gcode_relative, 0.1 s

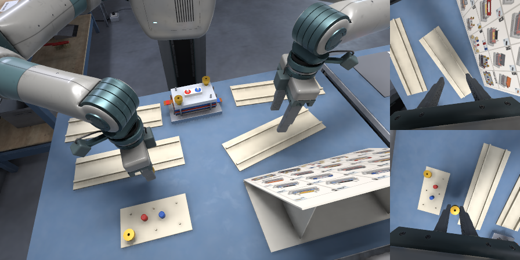R 639 -53 98, 1 0 -100, -93 -36 -1, 27. L 497 312 130, 0 0 -100, 100 2 0, 68. Base. Camera 861 98 603, -57 -4 -82, 0 100 -5

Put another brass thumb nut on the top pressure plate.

T1 G91 G1 X-14.2 Y9.2 Z4.7 A-0.5 B-0.2 C9.2 S0.0
